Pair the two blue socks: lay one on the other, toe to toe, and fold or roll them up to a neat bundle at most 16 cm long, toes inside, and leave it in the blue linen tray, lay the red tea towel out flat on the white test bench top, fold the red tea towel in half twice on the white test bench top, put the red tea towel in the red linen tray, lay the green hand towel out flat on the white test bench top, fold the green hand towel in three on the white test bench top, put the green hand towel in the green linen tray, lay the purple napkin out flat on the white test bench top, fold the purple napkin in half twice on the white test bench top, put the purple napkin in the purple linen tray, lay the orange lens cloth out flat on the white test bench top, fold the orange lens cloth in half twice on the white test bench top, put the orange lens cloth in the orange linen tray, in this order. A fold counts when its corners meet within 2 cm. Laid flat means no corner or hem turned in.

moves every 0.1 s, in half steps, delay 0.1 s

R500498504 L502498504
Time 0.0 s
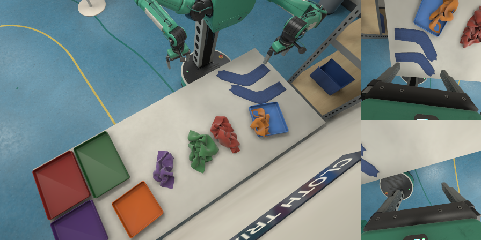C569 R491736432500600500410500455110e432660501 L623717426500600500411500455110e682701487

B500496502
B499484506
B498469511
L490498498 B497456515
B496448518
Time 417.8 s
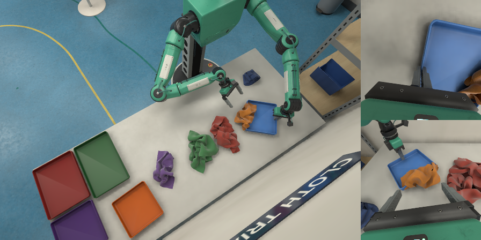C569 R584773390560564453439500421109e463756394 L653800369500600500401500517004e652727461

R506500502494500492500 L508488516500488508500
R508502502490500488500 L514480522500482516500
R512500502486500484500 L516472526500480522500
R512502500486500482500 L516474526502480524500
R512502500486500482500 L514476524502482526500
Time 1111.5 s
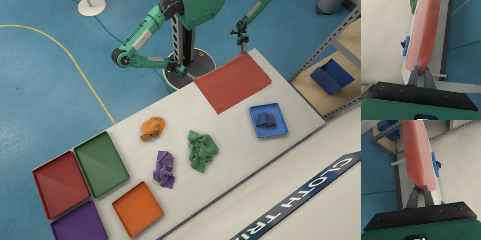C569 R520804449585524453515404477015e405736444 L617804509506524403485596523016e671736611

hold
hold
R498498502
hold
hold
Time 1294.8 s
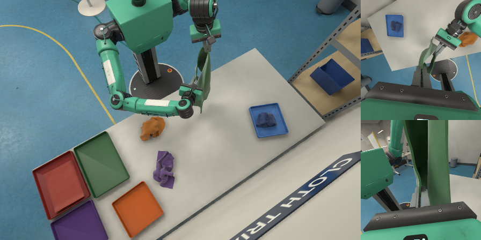C569 R516713394527524593596501472004e415728368 L525662394521598501402521493003e537636480

hold
hold
R498498502500500500505
hold
R498496502500500500495
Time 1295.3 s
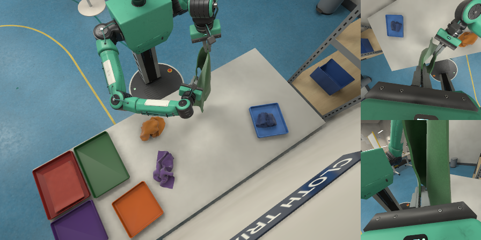C569 R515713394527524593596501472008e415728368 L525662394521598501402521493003e537636480

hold
hold
hold
hold
hold
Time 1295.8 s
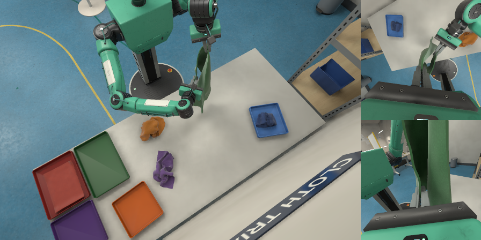C569 R515713394527524593596501472003e415728368 L525662394521598501402521493003e537636480

hold
hold
hold
hold
hold
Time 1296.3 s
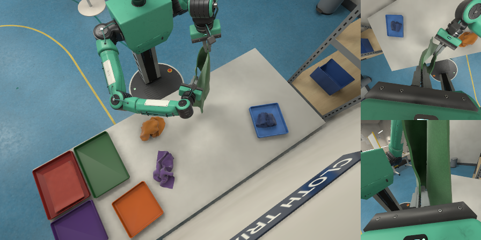C569 R515713394527524593596501472003e415728368 L525662394521598501402521493003e537636480

hold
hold
hold
hold
hold
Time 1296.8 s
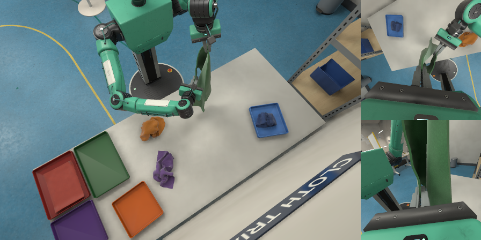C569 R515713394527524593596501472003e415728368 L525662394521598501402521493003e537636480

hold
hold
hold
hold
hold
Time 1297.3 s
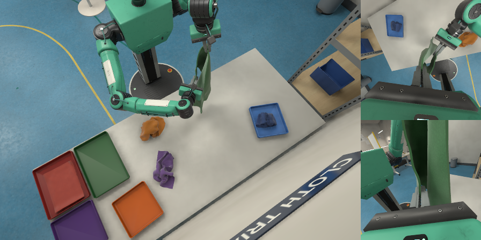C569 R515713394527524593596501472003e415728368 L525662394521598501402521493003e537636480

hold
hold
hold
hold
hold
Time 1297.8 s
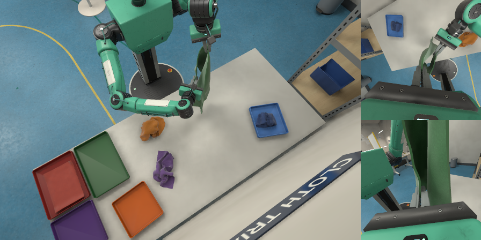C569 R515713394527524593596501472003e415728368 L525662394521598501402521493003e537636480

hold
hold
hold
hold
hold
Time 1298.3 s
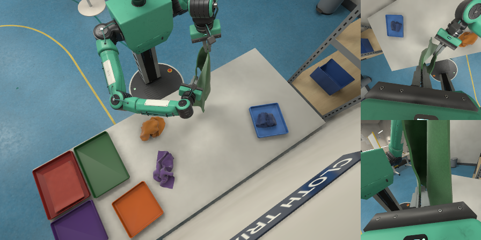C569 R515713394527524593596501472003e415728368 L525662394521598501402521493003e537636480

hold
hold
hold
hold
hold
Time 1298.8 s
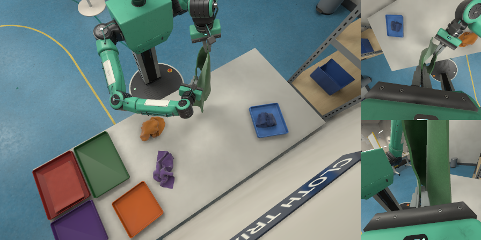C569 R515713394527524593596501472003e415728368 L525662394521598501402521493003e537636480

hold
hold
hold
hold
hold
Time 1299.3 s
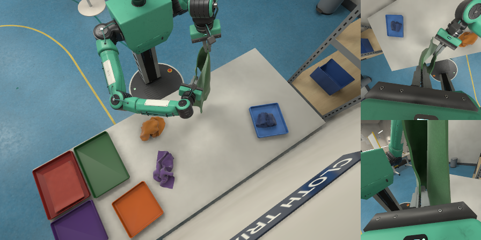C569 R515713394527524593596501472003e415728368 L525662394521598501402521493003e537636480

hold
hold
hold
hold
hold
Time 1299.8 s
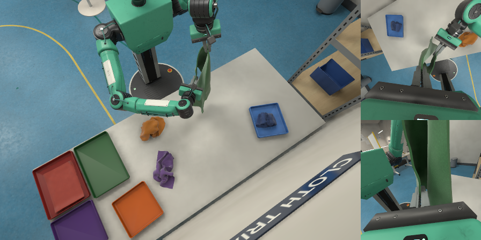C569 R515713394527524593596501472003e415728368 L525662394521598501402521493003e537636480

hold
hold
hold
hold
hold
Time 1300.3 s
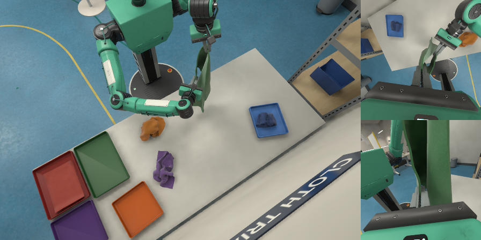C569 R515713394527524593596501472003e415728368 L525662394521598501402521493003e537636480

hold
hold
hold
hold
R496496502498502502500 L500496506500492502500
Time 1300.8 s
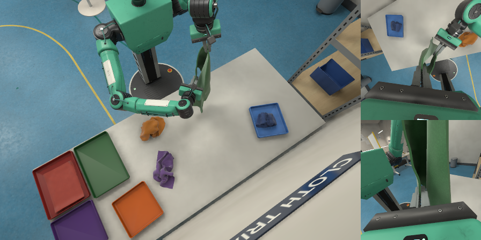C569 R515713394527524593596501472003e415728368 L525662394521598501402521493003e537636480

R490492500496504504500 L504494508500486504500
R486490498494504504500 L506492512500482504500
R484490500494504504500 L504492514502480504500
R484488502494506506500 L504492514502478506500
R482486500494508508500 L504494514502476506500
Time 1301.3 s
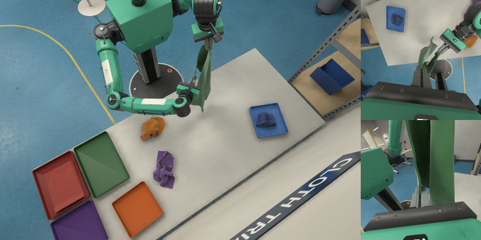C569 R513711394529529591595503469003e412726367 L526661396517598505404518480003e537636480

R480484500494508508500e476478492 L504494518502474506500e502498500
R478484502492508508500 L504492520502474508500e502498504
R478482504492508508500 L504492522502472508500
R476482504492508508500 L504494524502472508500
R476480504492508508500 L502496524502470508500
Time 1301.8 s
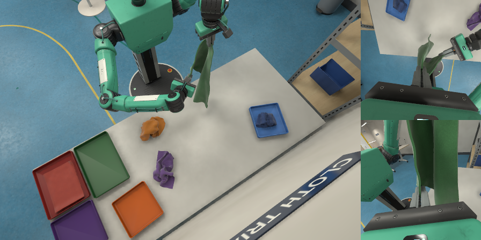C569 R507707393533537587592507462003e405721364 L527660401509599510410512458003e538636482

R474480506492510510500 L500498526504468508500
R472480508490510510500 L500498528504468508500
R472480508490510510500 L498498530502468510500e514498518
R472478510490510510500 L498500532502466510500e514496522
R470476512490510510500 L498500532504466510500
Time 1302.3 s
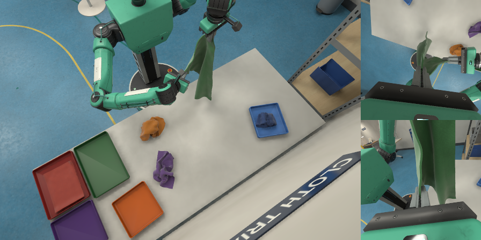C569 R499702395537548579587512452003e395713363 L528660408496599514427507431003e543635489

R468478512490510510500 L496504532504466510500
R468478512490510510500e470468500 L496506532502466510500
R468478514490510510500e470466500 L494506536502464510500e520498534
R470476516490510510500e474468500 L494506538504464510500e522490538
R470476518490512510500 L492508536504466510500e524492538
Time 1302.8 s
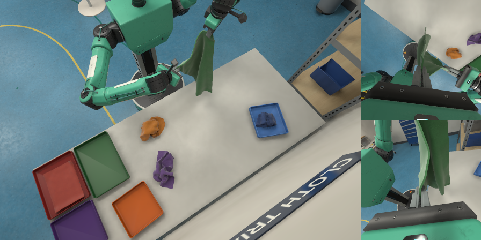C569 R491696398539559571581515443003e386705363 L526661416483598513452504412003e548634498

R468480518490512512500 L492514536502466510500e530512534
R468478518490510512500 L490512536502464510500e540522532
R470478520490510510500 L490512536504464510500e544526532
R472480520490510510500 L488514536504466510500e540524532
R472480522490510510500 L486516536504466510500e534520536
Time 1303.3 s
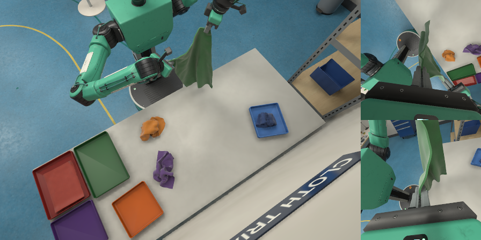C569 R484692402540568562574516435003e380698363 L524665424472596509479504402003e556637507

R472480524490510510500 L486516536502466508500e532522536
R472480524490510510500 L484516534502466508500e536528534
R474482522492510510500 L484518534502468510500e538532530
R474482522492510510500 L486520532504470510500e536534530
R476484524492508508500 L484518532504470508500e534536528
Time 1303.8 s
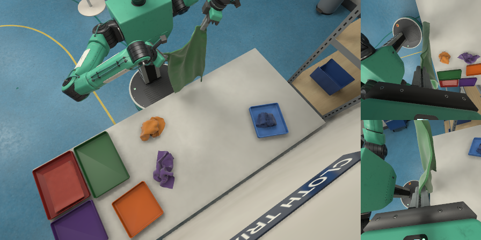C569 R476687408538577551565517426003e375688366 L520671434462592501512506401003e567645519

R476484524492508508500 L482516532502470508500e530534528
R476484522492508508500 L482516532502472508500e524524534
R476484522492508508500 L482518530502474508500
R480486522492508508500 L484516528502474506500
R482486522494508508500 L484516526502476506500
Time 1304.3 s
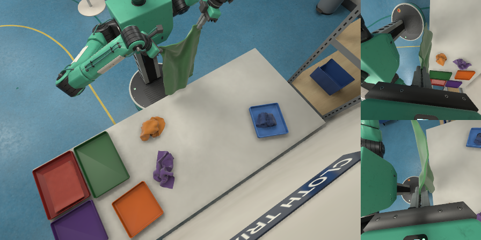C569 R471683414536583542558516420003e372681368 L516676442456590493536510407003e573651529

R482488522494506506500 L484514526502478506500
R484490520494506506500 L484514524502480506500
R486490516494506506500 L484512520502482506500
R486490516496504504500 L486510518502484504500
R490494510498502502500 L492506512502490502500
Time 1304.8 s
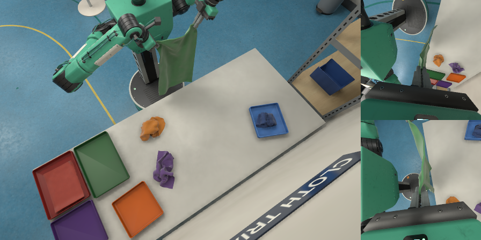C569 R467680418533587537553515417003e372676370 L512680447454588486551514415003e574654537

hold
L498498500
hold
hold
R498498502498502500500
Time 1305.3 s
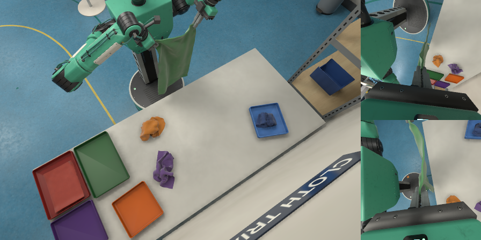C569 R467680419533587536553515417003e372676370 L512680447454588486552514416003e574654538

L496498504
hold
L496498502
hold
hold
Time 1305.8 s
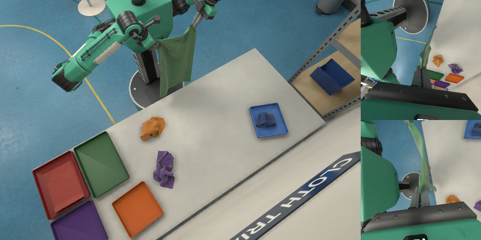C569 R467680419533588535552514416003e372675370 L511680448454588486552514416003e574654538

hold
hold
hold
hold
hold
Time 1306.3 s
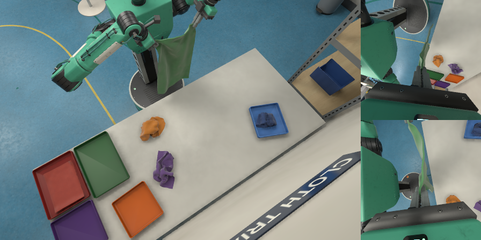C569 R467680419533588536552514416003e372675370 L511680448454588486552514416003e574654538

hold
hold
hold
hold
hold
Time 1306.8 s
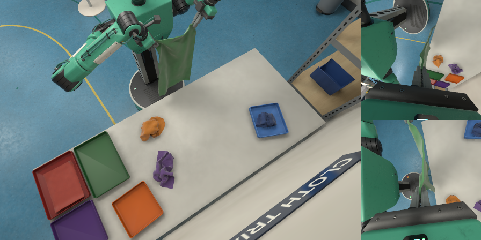C569 R467680419533588536552514416003e372675370 L511680448454588486552514416003e574654538

hold
hold
hold
hold
hold
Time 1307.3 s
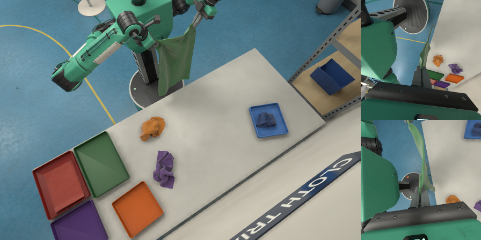C569 R467680419533588536552514416003e372675370 L511680448454588486552514416003e574654538

hold
hold
hold
hold
hold
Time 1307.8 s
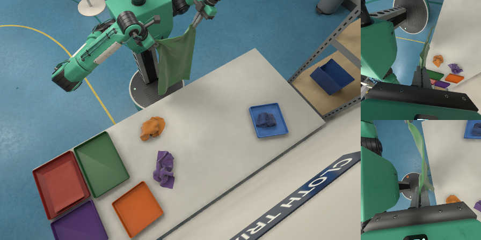C569 R467680419533588536552514416003e372675370 L511680448454588486552514416003e574654538

hold
hold
hold
hold
R494500508 L496500508
R488504512 L494504514
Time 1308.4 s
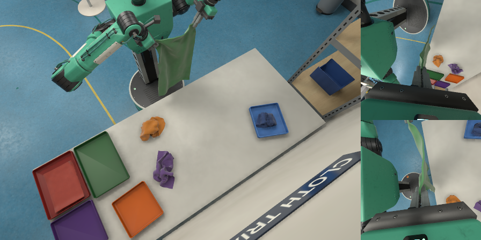C569 R466680419533588536552514416003e371675370 L511680448454588486552514416003e574654538

R482506518 L490508522
R480510522e482502502 L488510526e500506520
R482514522 L488516522500498500500
R484520518502500500500 L490522516
R490526512 L494528512
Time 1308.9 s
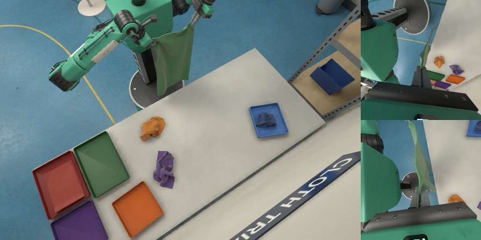C569 R462683423533588535552514416003e368676371 L509684453454588486552514416003e574656542

R494530508 L496530508502500502500
R494532506502500502500 L496532506
R494532506 L496532506
R496532504 L496530504502498500500
R496532502e490512498 L498530504
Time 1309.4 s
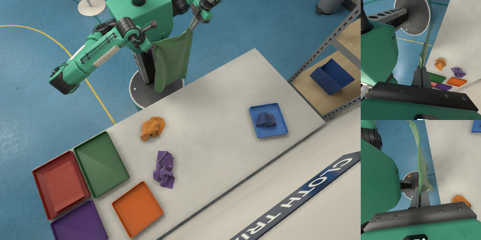C569 R461693425532587537553516416003e366681369 L508693454453587487552516416003e577660543

R496532502 L498530502
R498532502502500500500 L498530502
R500532500 L500532502502500500500e504508498
R500532500 L500532500e504506496
R498532500500502502500 L500532500e504508496
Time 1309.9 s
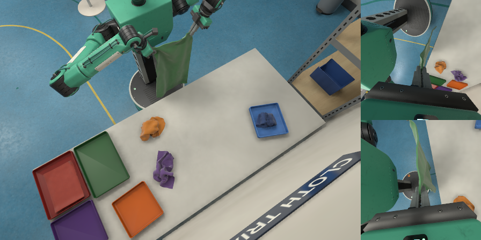C569 R461701425532587538553517417003e364685369 L508701454453587488552517416003e578662543

R498532500 L498530500e506508496
R498526502500500500500 L498524502e506508496
R498516502 L498516502e504506496
R498508502 L500508502500500502500e502504496
hold
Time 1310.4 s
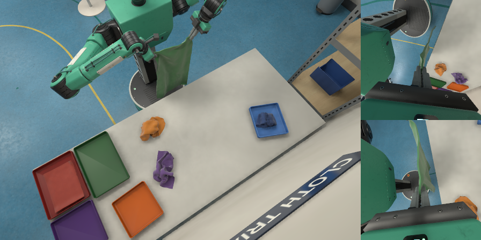C569 R461708425532587538552518417003e363688368 L508708454452587488552517416003e579664542

hold
hold
hold
hold
L498498500
